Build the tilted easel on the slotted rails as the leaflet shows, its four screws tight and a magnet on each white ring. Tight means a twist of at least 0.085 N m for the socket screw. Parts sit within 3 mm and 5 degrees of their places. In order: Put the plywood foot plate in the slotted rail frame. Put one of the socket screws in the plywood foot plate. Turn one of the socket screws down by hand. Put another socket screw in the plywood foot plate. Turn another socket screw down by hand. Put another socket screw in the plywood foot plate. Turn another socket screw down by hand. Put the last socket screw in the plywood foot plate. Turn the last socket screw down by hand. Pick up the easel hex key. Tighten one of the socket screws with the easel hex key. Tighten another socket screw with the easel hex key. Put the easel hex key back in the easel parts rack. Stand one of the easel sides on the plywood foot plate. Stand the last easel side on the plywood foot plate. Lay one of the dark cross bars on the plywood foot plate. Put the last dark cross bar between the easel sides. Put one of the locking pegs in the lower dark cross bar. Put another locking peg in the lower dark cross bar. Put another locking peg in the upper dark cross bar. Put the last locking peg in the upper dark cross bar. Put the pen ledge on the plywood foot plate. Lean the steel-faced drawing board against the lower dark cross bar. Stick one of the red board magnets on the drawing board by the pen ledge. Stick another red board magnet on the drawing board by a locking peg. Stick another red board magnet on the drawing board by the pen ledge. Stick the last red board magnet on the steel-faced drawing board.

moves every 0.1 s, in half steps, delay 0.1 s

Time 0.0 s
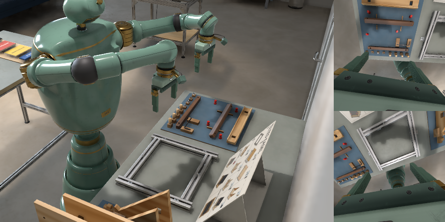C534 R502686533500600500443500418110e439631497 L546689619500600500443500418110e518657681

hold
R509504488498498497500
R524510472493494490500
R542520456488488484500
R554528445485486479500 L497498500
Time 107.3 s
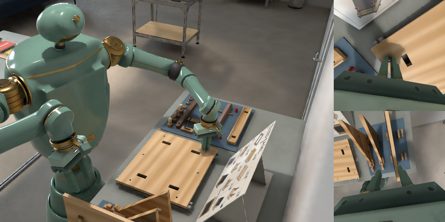C534 R444685425523597488460498408045e364655420 L547751545500600499406500467009e514688609

hold
hold
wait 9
L498498501500518500500
L498498501500550500500
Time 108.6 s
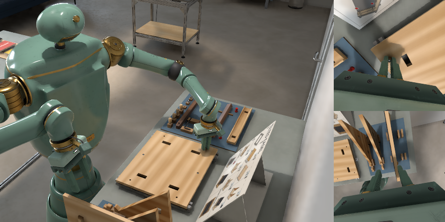C534 R444685425523597488460498408045e364655420 L547751545500600499405500468009e515688609

L498498501499574498500
L498498501499580498500
L498498501500580500500
L500498500500580500500
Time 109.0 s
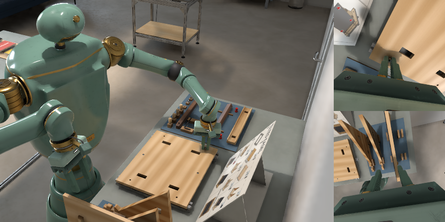C534 R444685425523597488460498408045e364655420 L547751545500600499402500520009e514689609

L500498500500580500500
L500498500502582499500
L500498500502582499500
L500498500499580498500
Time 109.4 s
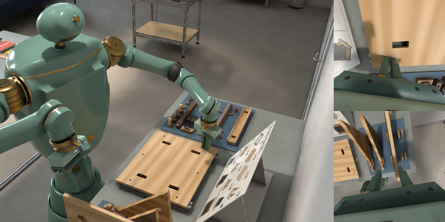C534 R444685425523597488460498408045e364655420 L547751545499600500430500572009e514690608

L500498500499580498500
L500498500500580500500
L500498500500582500500
L500498500500582500500
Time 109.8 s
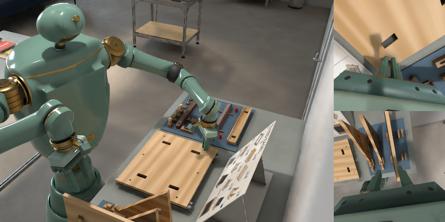C534 R444685425523597488460498408045e364655420 L548751545499600500482500598009e513691608

L500498500499582498500
L498498501499580498500
L498498501499580498500
L500498500500582500500
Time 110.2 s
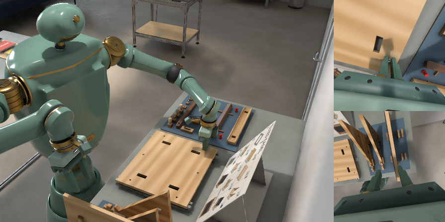C534 R444685425523597488460498408045e364655420 L548751545500600500541500591009e513692608

L500498500500582500500
L500498500500580500500
L500498500500580500500
L500498500500564500500
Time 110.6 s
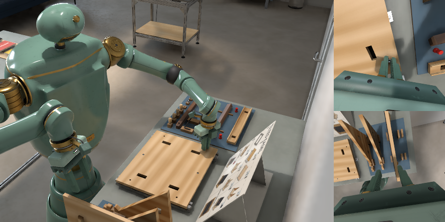C534 R444685425523597488460498408045e364655420 L548751545499600500585500552009e513693608

L498498501499532498500
hold
hold
hold
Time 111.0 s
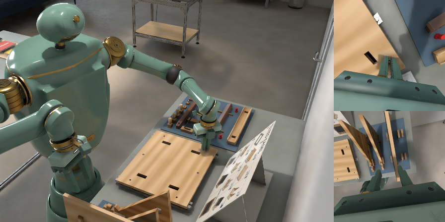C534 R445685425523597488460498408045e364655420 L548751545500600500595500533009e512693609

L498498501500500500507
hold
hold
hold
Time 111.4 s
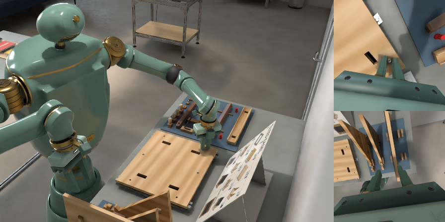C534 R444685425523597488460498408045e364655420 L548751545500600500595500533016e512693609

L500500500
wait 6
L500498500500486500500
L500498500500462500500
L500500500500444500500
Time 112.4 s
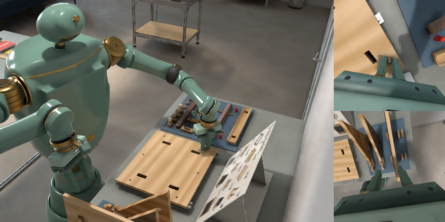C534 R444685425523597488460498408045e364655420 L548751545500600500593500536016e512693608

L498500501500438500500
L498500501500436500500
L500498500500436500500
L501498502500438500500
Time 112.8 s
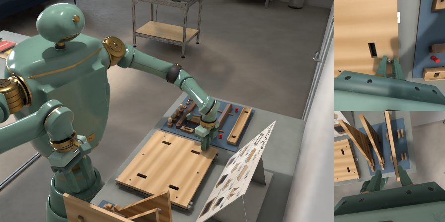C534 R444685425523597488460498408045e364655420 L548751545500600500565500576016e513693609

L500498503500438500500
L498500501500438500500
L498500501500438500500
L500498500500436500500
